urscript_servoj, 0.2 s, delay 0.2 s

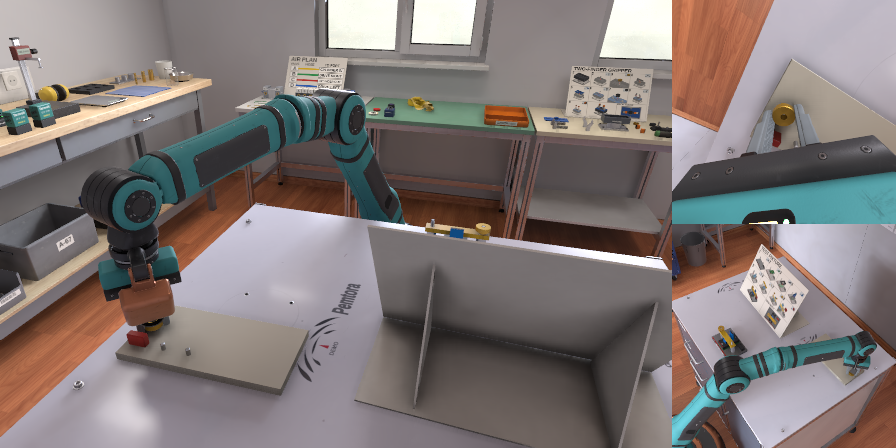R joints 16 29 66 0 84 -62, 913 -243 30, 0 0 -100, -72 69 0, 29. Base. Camera 1367 232 520, -84 -28 -47, -31 95 0
servoj([0.2789, 0.5127, 1.1479, 0.0048, 1.4741, -1.0863])
rq_move(188)
set_base([0.000, 0.000, 0.0000])

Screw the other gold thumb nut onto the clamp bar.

servoj([0.2680, 0.4873, 1.0396, 0.0060, 1.6106, -1.1659])
rq_move(211)
set_base([0.000, 0.000, -0.0001])
